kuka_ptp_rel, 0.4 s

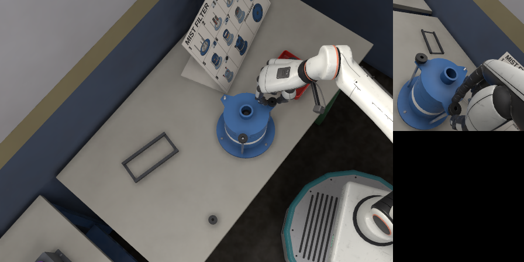R joints 40 -7 105 12 68 -74, 504 -227 1055, 0 1 -100, 100 9 0, 9, tips 14 46 176, 28 89 179, 10 63 98, -14 59 88, -31 58 79. Torso joints 390. Camera 474 298 2308, 18 -27 -95, -95 -29 -9

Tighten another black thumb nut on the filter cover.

GRIP(11.2)
SET_thumb({thumb_x 1.0, thumb_y -12.0, thumb_z 2.1})
SET_index({index_x -4.4, index_y 11.6, index_z 2.8})
